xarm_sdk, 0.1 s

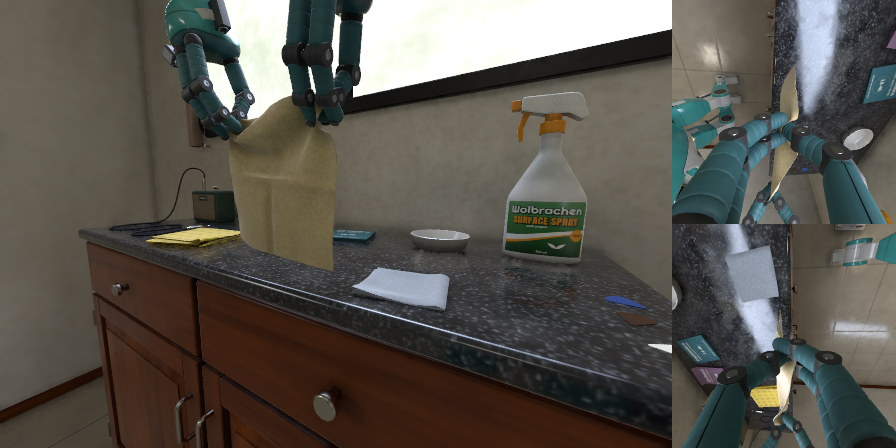R 391 209 1019, 10 21 -97, -100 0 -10, 0, tips 0 -1 144, 12 -4 144, -12 3 148. L 396 366 1025, 13 -19 -97, 99 4 13, 0, tips 0 5 146, 12 -4 147, -12 -4 146. Head 33 8. Camera 170 51 942, 83 54 -14, 55 -84 0
right.set_servo_cartesian([391.2, 208.6, 1019.5, -174.2, 11.9, -88.8])
right.set_gripper_position(0)
right.move_thumb(0.0, -1.3, 143.7)
right.move_index(11.5, -4.0, 144.4)
right.move_middle(-11.5, 3.5, 148.0)
left.set_servo_cartesian([396.5, 365.7, 1025.2, 172.6, 11.4, 91.1])
left.set_gripper_position(0)
left.move_thumb(0.0, 4.9, 145.6)
left.move_index(11.5, -4.1, 147.0)
left.move_middle(-11.5, -3.5, 146.3)
head.move(33.1, 7.9)

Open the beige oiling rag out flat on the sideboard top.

right.set_servo_cartesian([397.0, 208.2, 993.4, -174.6, 11.7, -88.9])
right.move_thumb(0.0, 22.9, 127.2)
right.move_index(11.5, -20.6, 133.9)
right.move_middle(-11.5, -21.5, 133.6)
left.set_servo_cartesian([402.5, 366.5, 998.8, 169.6, 10.0, 94.2])
left.move_thumb(0.0, -23.2, 127.6)
left.move_index(11.5, 18.3, 134.3)
left.move_middle(-11.5, 17.9, 134.8)
